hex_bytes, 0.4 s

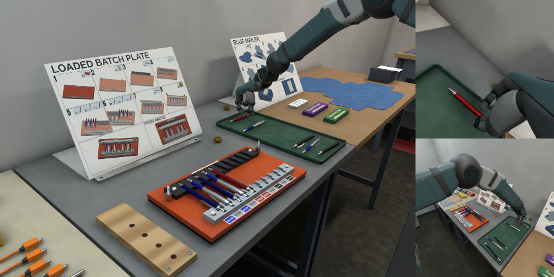R 155 429 1158, 3 100 3, -68 0 74, 7, tips 15 31 124, 15 63 125, 6 43 74. Base. Camera 460, 2 42 91, 100 -5 0

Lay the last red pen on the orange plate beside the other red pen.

7FE7DE89C800800800EB8800800800800800800800800800800800800
